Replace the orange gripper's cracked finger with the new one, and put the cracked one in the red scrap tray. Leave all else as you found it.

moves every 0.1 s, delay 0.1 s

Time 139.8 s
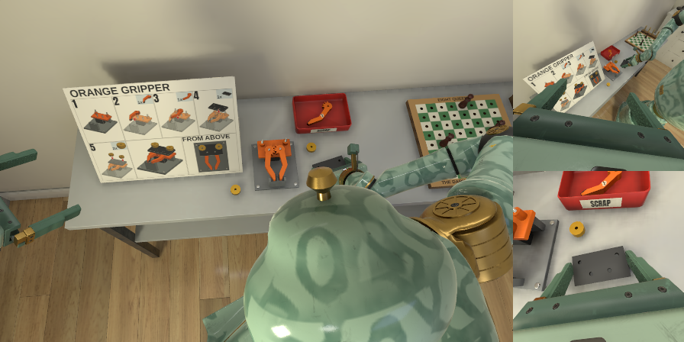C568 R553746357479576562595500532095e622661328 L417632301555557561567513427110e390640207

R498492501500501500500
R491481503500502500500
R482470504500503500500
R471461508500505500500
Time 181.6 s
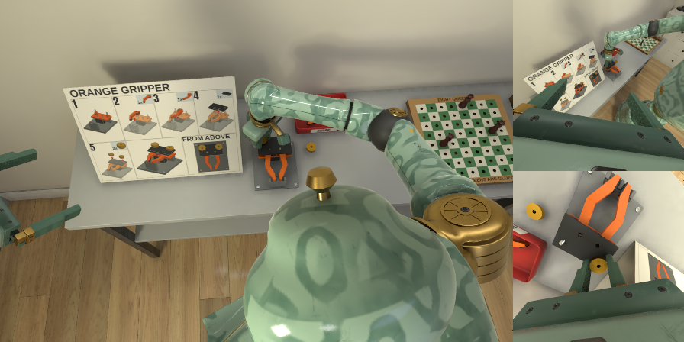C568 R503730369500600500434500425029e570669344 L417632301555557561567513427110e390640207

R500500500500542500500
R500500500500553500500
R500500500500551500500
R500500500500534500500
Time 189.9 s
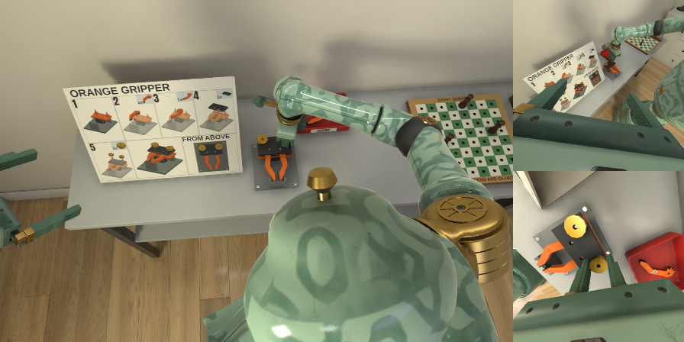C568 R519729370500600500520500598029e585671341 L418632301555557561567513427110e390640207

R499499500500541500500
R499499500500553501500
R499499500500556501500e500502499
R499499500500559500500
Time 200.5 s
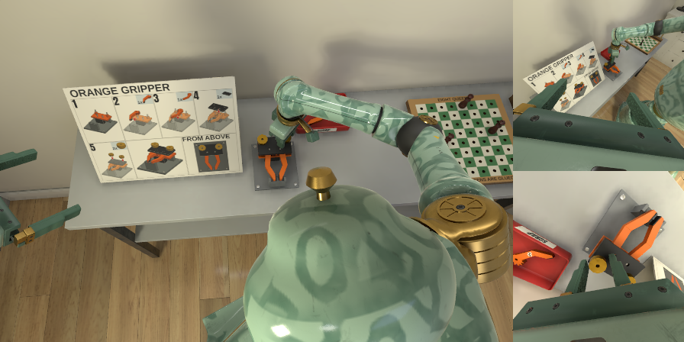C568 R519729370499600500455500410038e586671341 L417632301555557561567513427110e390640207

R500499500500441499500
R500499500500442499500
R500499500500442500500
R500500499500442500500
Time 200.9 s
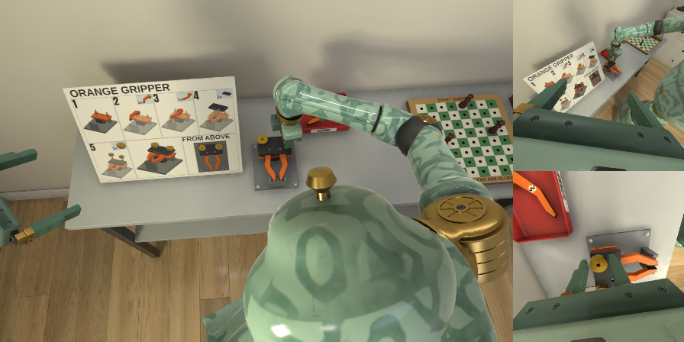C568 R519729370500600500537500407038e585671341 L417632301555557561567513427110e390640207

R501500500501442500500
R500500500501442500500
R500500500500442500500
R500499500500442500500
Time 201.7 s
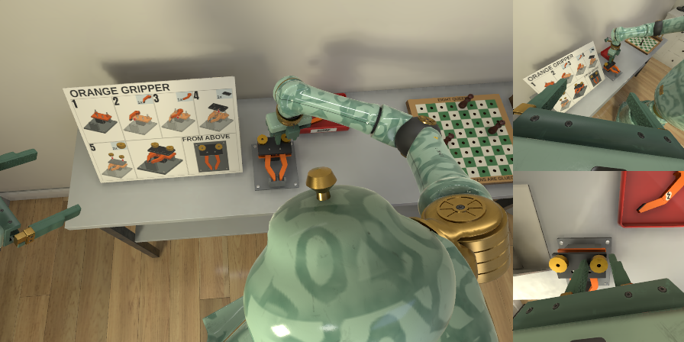C568 R519730370500600500593500537038e585672340 L417632301555557561567513427110e390640207

R500499500501442501500
R501500500500444500500
R500500500500451500480
R500500500500469500500
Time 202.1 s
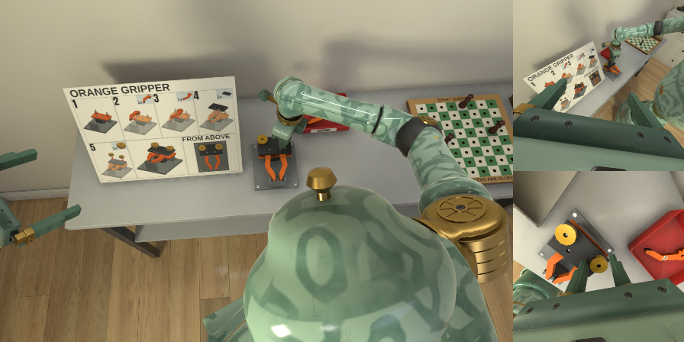C568 R519729370500600500530500595036e586672341 L417632301555557561567513427110e390640207

R500499499500488500500
hold
R500499499500504500500
R500499499500521500500
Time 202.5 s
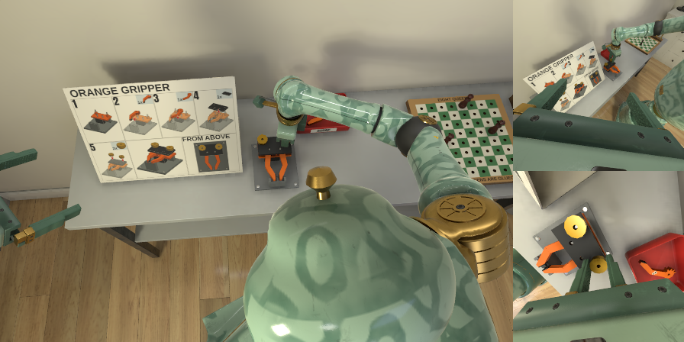C568 R519729370500600500521500598029e586671341 L418632301555557561567513427110e390640207

R500499499500539500500
R500499499500552500500
R500500499500557500500e500502498
R500500499500559500500
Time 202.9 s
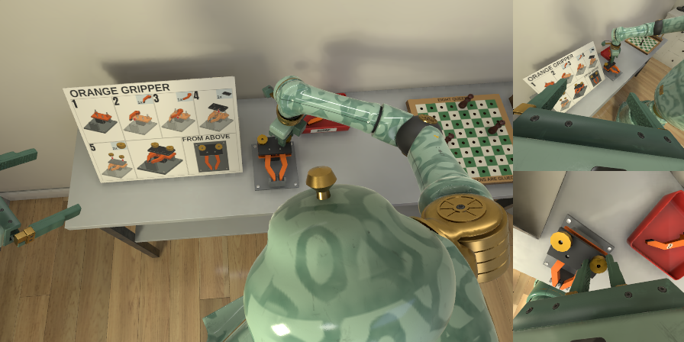C568 R519729370500600500577500564028e586671341 L418632301555557561567513427110e390640207

R500500499500558500500
R500500499500558500500
R500500499499559500500
R500500499499559501500
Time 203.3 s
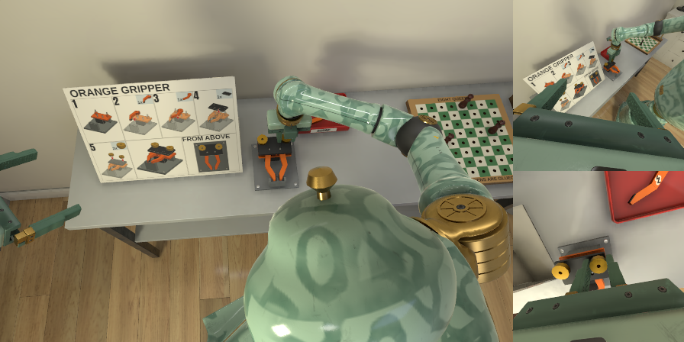C568 R520730370500600500600500496028e586671341 L418632301555557561567513427110e390640207

R499500499500558500500
R499500499500558500500
R499500499500558501500e500503498
R499500499500558501500
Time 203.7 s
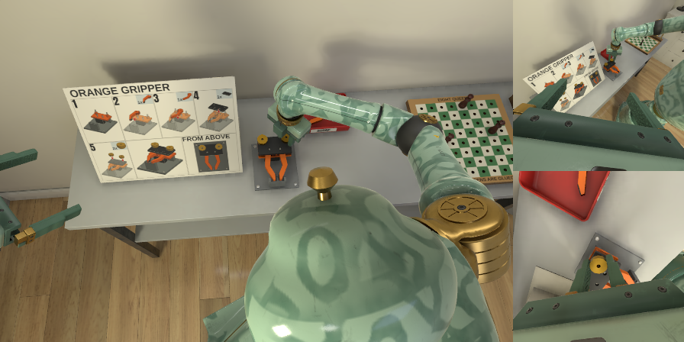C568 R520730370500600500556500417028e586671341 L418632301555557561567513427110e390640207

R499500499500559501500
R499500499500559501500
R499500499500559501500
R499500499499558501500
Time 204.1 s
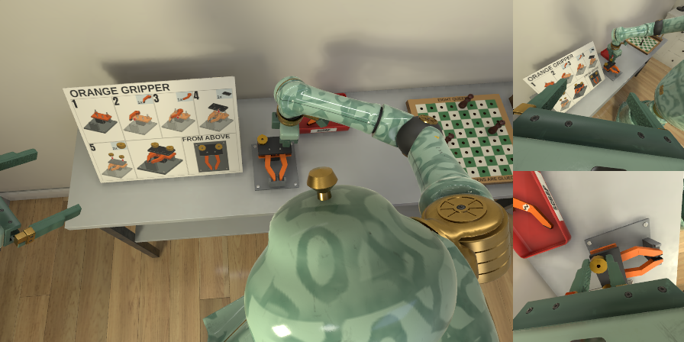C568 R520730370500600500475500403028e586671341 L418632301555557561567513427110e390640207

R499500499499558501500
R499500500499559501500
R499500500500558501500
R499500500500558501500e499502499
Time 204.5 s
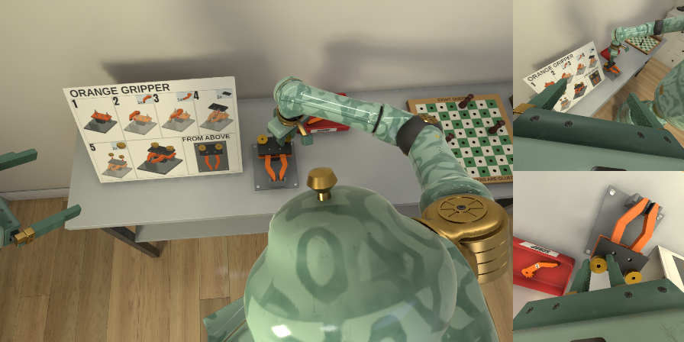C568 R520730370500600500412500453028e586671341 L418632301555557561567513427110e390640207

R499500500500559501500
R499500500500559501500
R499500500500558501500
R499500500500555501500
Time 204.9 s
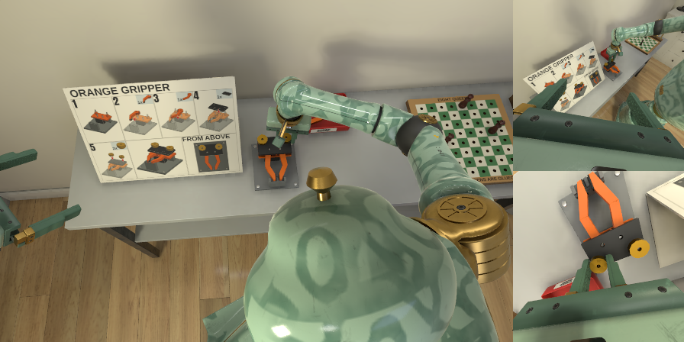C568 R520730370500600500406500535028e586671341 L418632301555557561567513427110e390640207

R500500500500549501510
R500500500500531501500
R500500500500512501500
hold
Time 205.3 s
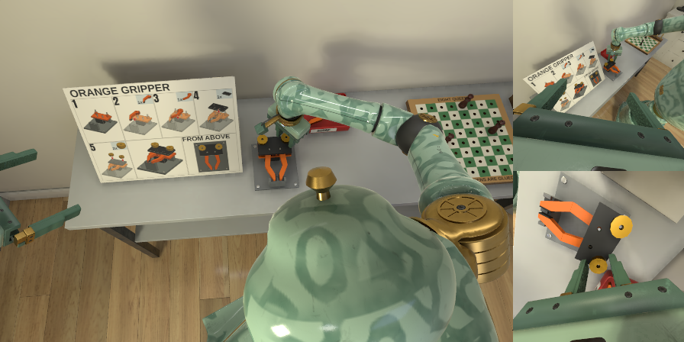C568 R519730370500600500432500573038e586671341 L417632301555557561567513427110e390640207

R501499500500500500500
hold
R500500500
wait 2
R500499499500480500500
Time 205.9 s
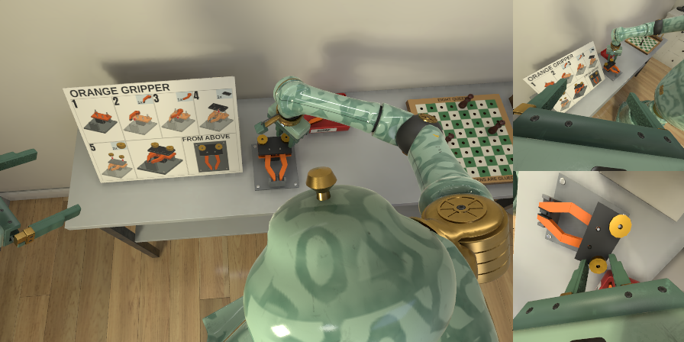C568 R519730370500600500432500574038e586671341 L417632301555557561567513427110e390640207

R500499499500459500500
R501499500500447500500
R501500500500443500500
R500500500501442500500e500503498
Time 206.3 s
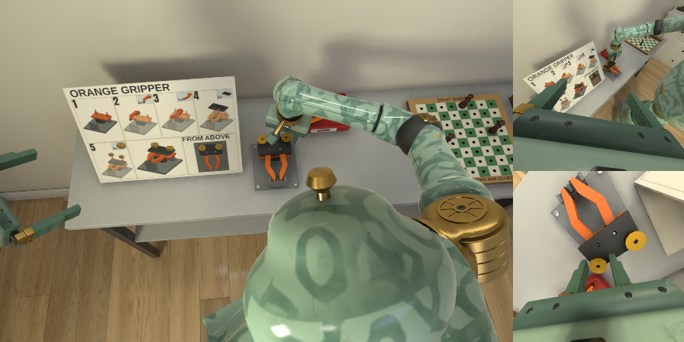C568 R519730370500600500401500514038e586670341 L417632301555557561567513427110e390640207

R500500500501442500500
R500499499500442500500
R500499500500442500500
R500499500500441500500
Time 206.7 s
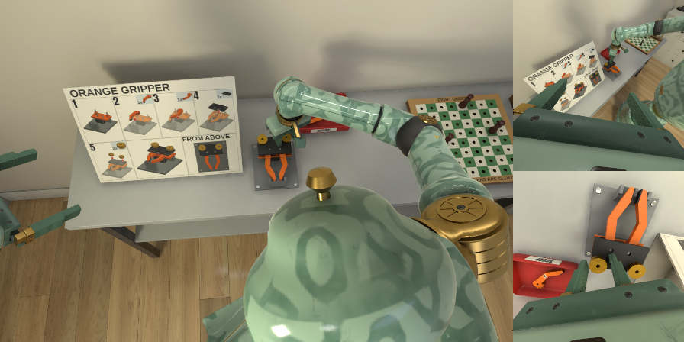C568 R519730370500600500423500436038e586671341 L417632301555557561567513427110e390640207

R500499500500442500500
R500499500501442500500
R500500500501442500500
R501500499501442500500
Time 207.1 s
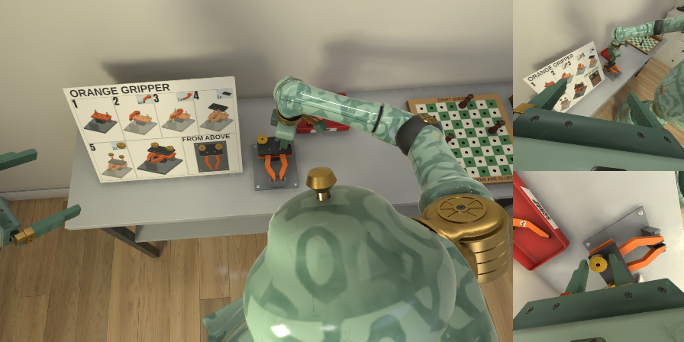C568 R519730370499600500496500400038e586671341 L417632301555557561567513427110e390640207

R501500499500442500500e499503498
R500500500500441500500
R500499500501442500500
R500499500501442500500
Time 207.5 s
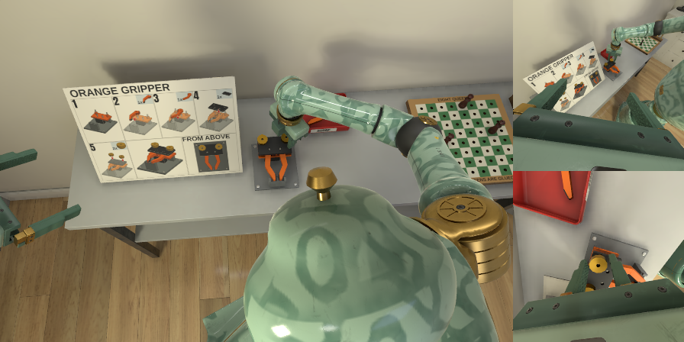C568 R519730370499600500572500430038e586671340 L417632301555557561567513427110e390640207

R500499500501442500500
R500499500501442500500
R500499500501442500500
R500500500500442500500
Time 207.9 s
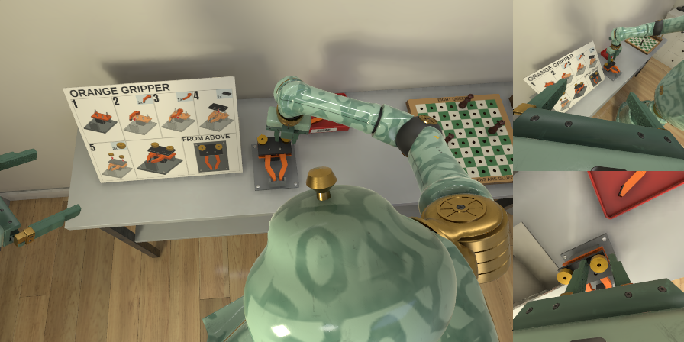C568 R519729370499600500600501507038e586671341 L417632301555557561567513427110e390640207

R500500499500442500500
R500500499500441500500
R501499500501442500500e500503498
R501499500501445500500
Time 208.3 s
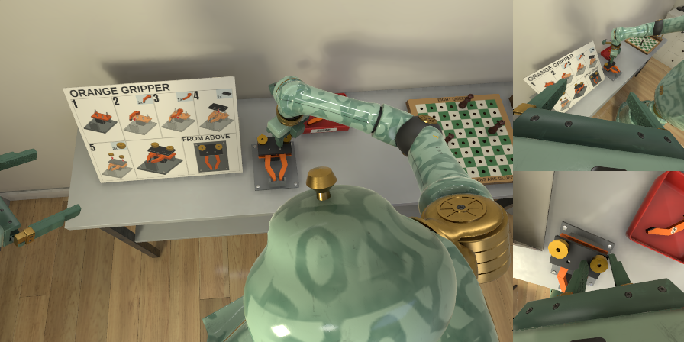C568 R519729370500600500562500578038e586671340 L417632301555557561567513427110e390640207

R500500499500450500480
R500500500500468500500
hold
hold
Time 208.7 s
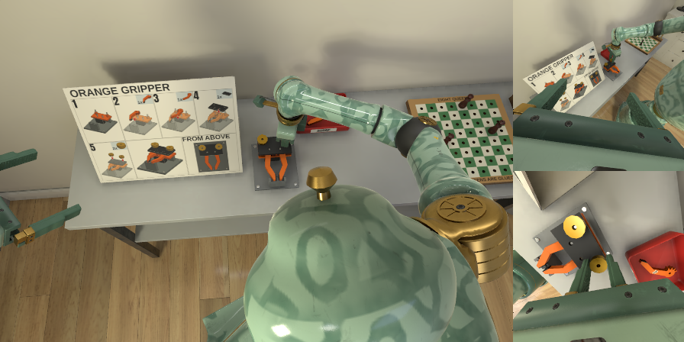C568 R519730370500600500519500598029e586672340 L418632301555557561567513427110e390640207

R500499499500504500500
R500499499500521500500
R500499499500539500500
R500499499500551500500
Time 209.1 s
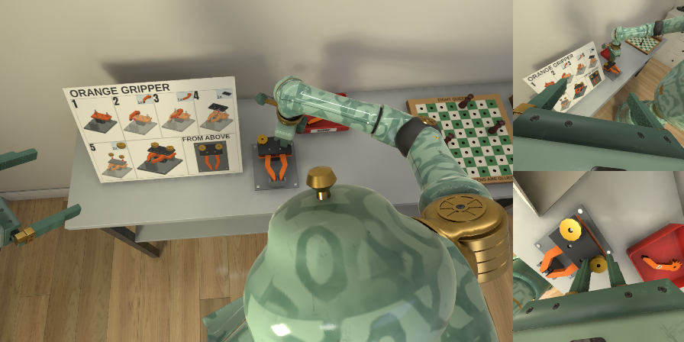C568 R519730370500600500546500589029e586672340 L417632301555557561567513427110e390640207

R500499499500556500500
R500499499500558500500
R500499499500558500500
R500499499500558501500e499502499
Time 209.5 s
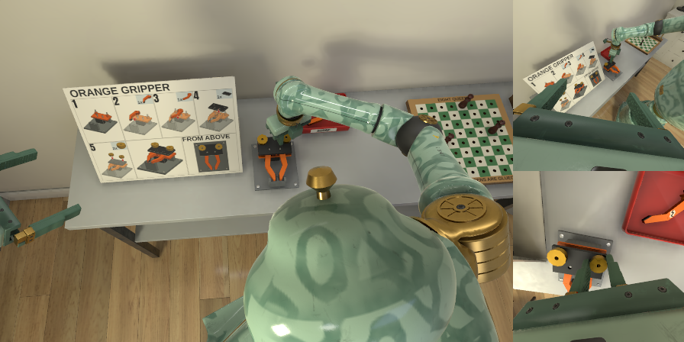C568 R520730370500600500596500527029e586671341 L417632301555557561567513427110e390640207

R500499499500559501500
R499499499499559501500
R499499499499558501500
R499499499500558501500
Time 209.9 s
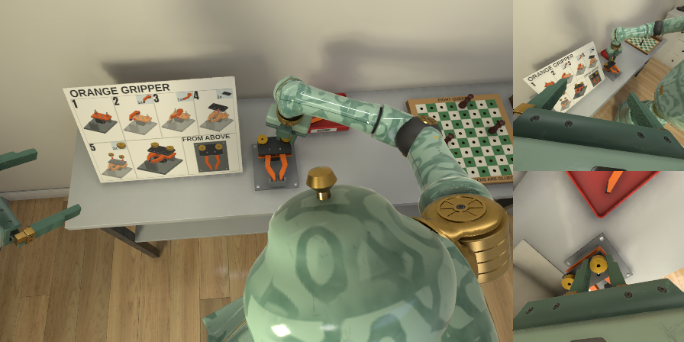C568 R520730370500600500584500446029e586671341 L418632301555557561567513427110e390640207

R499499499500558500500
R499500499500558500500
R499500499500558501500
R499500499500559501500e500503499
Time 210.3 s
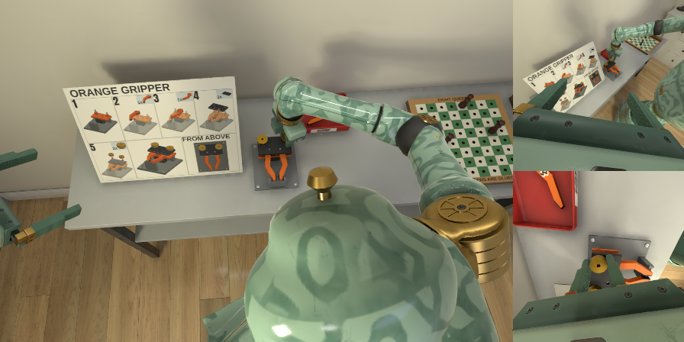C568 R520730370500600500517500402029e586671341 L418632301555557561567513427110e390640207

R499500499500559501500
R499500499500558501500
R499500499500558501500
R499500499499558501500
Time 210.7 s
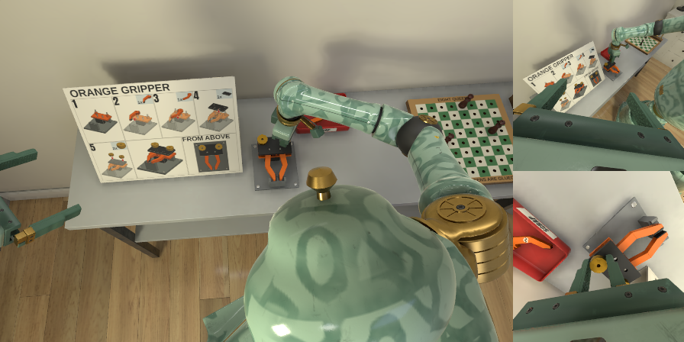C568 R520730370500600501438500422029e586671341 L418632301555557561567513427110e390640207

R499500500499558501500
R499500500499558501500
R499500500500558501500
R499500500500559501500e500502498
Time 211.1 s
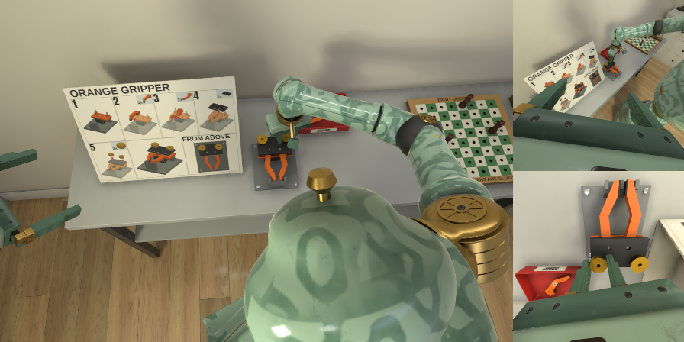C568 R520730370500600500400500493029e586671341 L418632301555557561567513427110e390640207

R499500500500558501500
R499500500500556501500
R500500500500550501510
R500500500500531501500
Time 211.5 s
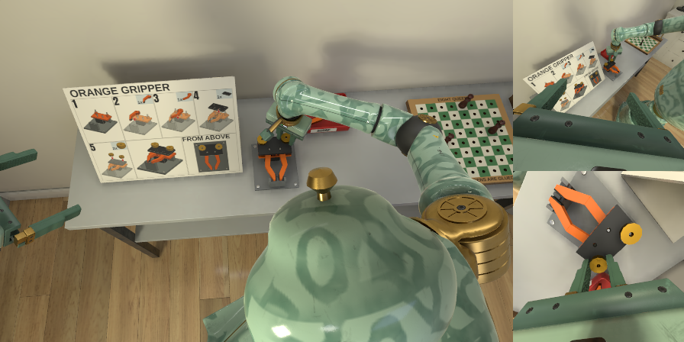C568 R519730370500600500425500566039e585671341 L418632301555557561567513427110e390640207

R500500500500512501500
hold
hold
hold
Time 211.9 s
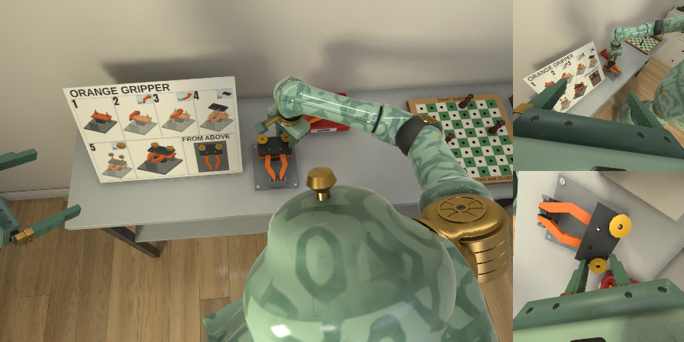C568 R519730370499600500432500574039e586671341 L417632301555557561567513427110e390640207

R500499499500479500500
R500499499500459500500
R500499500501447500500
R501500500501444500500
